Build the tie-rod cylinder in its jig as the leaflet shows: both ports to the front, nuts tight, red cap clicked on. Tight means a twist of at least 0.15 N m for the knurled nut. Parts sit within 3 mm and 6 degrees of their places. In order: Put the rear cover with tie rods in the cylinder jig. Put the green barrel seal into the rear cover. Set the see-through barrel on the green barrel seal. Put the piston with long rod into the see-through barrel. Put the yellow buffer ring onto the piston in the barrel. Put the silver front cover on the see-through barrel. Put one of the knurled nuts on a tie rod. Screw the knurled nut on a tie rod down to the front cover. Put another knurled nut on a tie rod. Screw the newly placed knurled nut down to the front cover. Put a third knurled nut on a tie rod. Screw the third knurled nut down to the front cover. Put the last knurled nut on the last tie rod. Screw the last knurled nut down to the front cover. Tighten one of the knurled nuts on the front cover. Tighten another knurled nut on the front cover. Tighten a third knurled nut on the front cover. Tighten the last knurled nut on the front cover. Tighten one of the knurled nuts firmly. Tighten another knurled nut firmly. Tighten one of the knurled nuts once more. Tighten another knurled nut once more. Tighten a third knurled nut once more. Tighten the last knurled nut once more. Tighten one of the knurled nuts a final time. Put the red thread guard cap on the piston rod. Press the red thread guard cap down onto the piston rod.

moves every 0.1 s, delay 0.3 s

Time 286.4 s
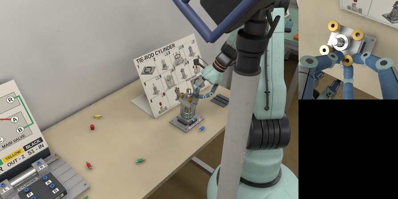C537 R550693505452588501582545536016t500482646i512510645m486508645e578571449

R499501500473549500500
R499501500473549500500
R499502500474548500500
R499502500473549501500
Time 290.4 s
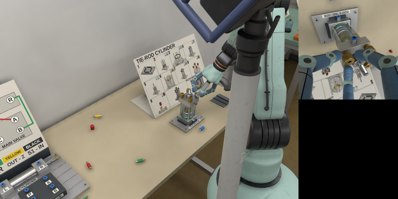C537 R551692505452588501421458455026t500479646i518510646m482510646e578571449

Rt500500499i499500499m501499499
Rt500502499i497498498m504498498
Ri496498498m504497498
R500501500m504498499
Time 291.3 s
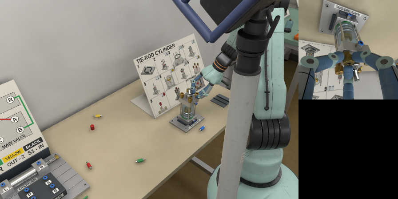C537 R550693505452588500420456459017t500484646i514508646m486510646e578571450

R500500500474549500500t500504498i492497496
R499500500474548500500m505494497
R500500500474548501500i491498496m504495497
R500500500473549501500
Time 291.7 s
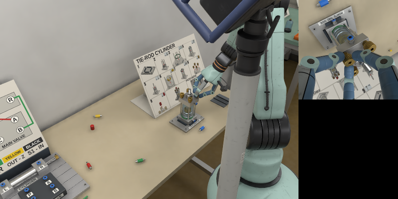C537 R550693505453588501419456538016t500484645i516507646m487509646e578571449

R500500500473549501500
R500501500473549501500
R500501500474548500500i490502497
R500501500473549500500m502493499
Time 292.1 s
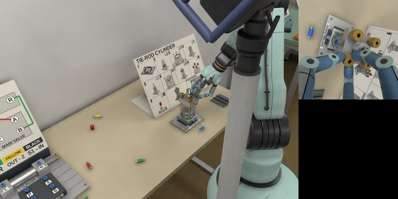C537 R550693505452588501470483594015t500484645i515504646m488510645e578571449

R500501500474548500500i489502496m501494499
R500502500473549500500i490501496
R499502500473548500500
R499501500474548501500
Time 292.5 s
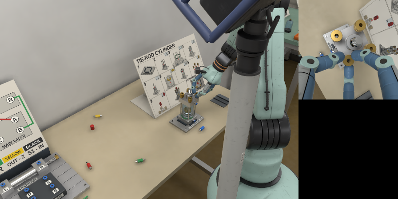C537 R550693505452588501533517593016t500484646i515506646m487508645e578571449

R499501500474549501500t500506498i493497497m502497500
R500501499473549500500
R500501499473548500500i496497498m504497499
R499501500474548500500
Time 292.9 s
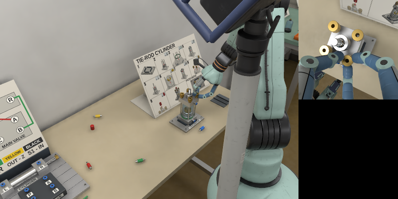C537 R550693505452588501582544536015t500483646i512509645m486507645e578571449

R499501500474549500500
R499502499474548500500i497498499m505496497
R499502499474548501500
R499502500474548501500
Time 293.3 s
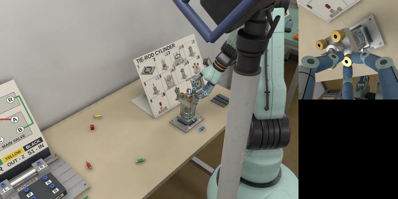C537 R550693505453588501574540446015t500484646i512507644m485507647e578571449

R499502500473548500500
R499502500473548500500
R499501500473549500500
R499501500475546500500m507494496
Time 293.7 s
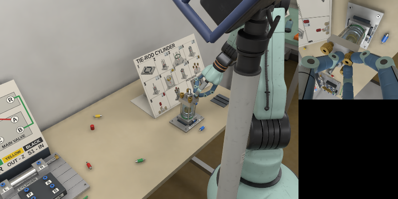C537 R551693505452588501525514404015t500484646i512507644m485508647e578571449

R499502500485528500500
R499502500495510500500
hold
hold
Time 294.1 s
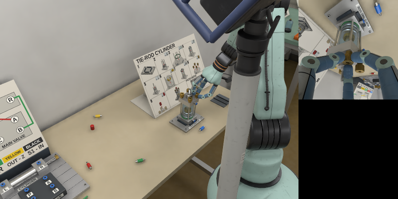C537 R551693505452588501464482408015t500485646i513507645m485509646e578571449

R500500500t500502499i497499499m503497498
R500498500t500501500i499500500m501500500
R502496500t500498500i502501500m498501500
R503493500t500497500i503502500m497502500
R505491500t500497500
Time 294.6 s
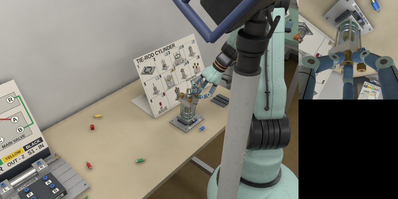C537 R551693505452588501464481409015t500485646i513507645m485509646e578571449

R505491500500499500500t500497500m497501500
R504493501502496500500t500497500i502502501
R502496501504493499500i502502501
R500498501504491499500t500498501
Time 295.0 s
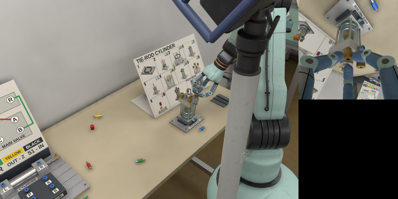C537 R552690505452588501464482408021t500482646i516509645m483510646e579569446

R500498501505490499500
R500498502506488498500
R501498503507485498500t500501500m501500500
R501498504509482498500
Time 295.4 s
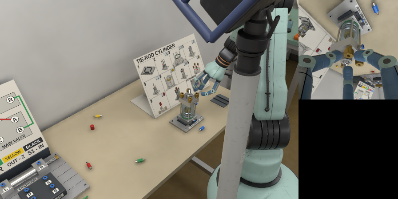C537 R553688506453588500474487404026t500479646i517510646m481510646e579569446

R501499504511479498500
R501498505512475497500
R501498506513472496500
R501499507514468496500
